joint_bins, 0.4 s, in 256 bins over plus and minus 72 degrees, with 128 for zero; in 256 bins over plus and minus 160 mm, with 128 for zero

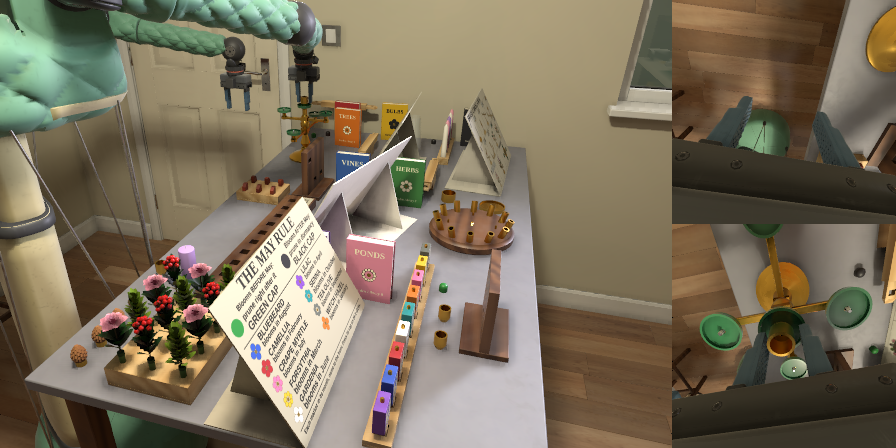R joints 76 2 -95 52 -98 77 -161, 938 141 238, 0 0 -100, 55 -84 0, 35. L joints 59 52 -79 101 68 -80 -107, 743 303 214, 0 -1 -100, 40 -92 1, 69. Torso joints 938. Base. Camera -333 -1381 750, 61 64 -47, 73 -69 0

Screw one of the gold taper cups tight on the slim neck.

127 128 130 127 127 129 204 39 128 128 128 128 128 128 128 160 128 128 128 128
